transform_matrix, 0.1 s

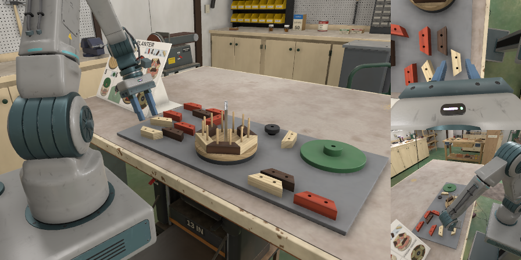R 393 247 90, 8 -38 -92, -98 -22 1, 46. Base. Camera -54 -531 426, 58 70 -41, 76 -65 -4
matrix: 0.208 -0.975 0.076 0.393 -0.896 -0.222 -0.384 0.247 0.391 0.012 -0.920 0.090; gripper: 0.046
base: 0.000 0.000 0.000

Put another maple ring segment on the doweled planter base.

matrix: 0.214 -0.973 0.086 0.391 -0.897 -0.230 -0.378 0.247 0.388 0.004 -0.922 0.083; gripper: 0.041
